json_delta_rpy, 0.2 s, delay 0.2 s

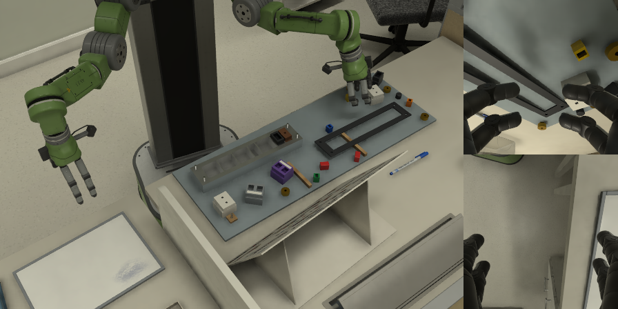R 407 -428 92, 0 0 -100, 97 25 0, 126, tips 18 -74 147, 18 74 147, -18 74 147, -18 -74 147. L 410 425 75, 21 30 -93, -83 56 -1, 43, tips 18 29 131, 18 -30 131, -18 -29 130, -18 29 131. Base. Camera 1370 -361 1129, -63 24 -74, 37 93 -2

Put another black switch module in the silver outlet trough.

{"left": {"position": {"x": -29.4, "y": 43.7, "z": -1.1}, "rotation": {"roll": -1.7, "pitch": 1.7, "yaw": -7.8}}}
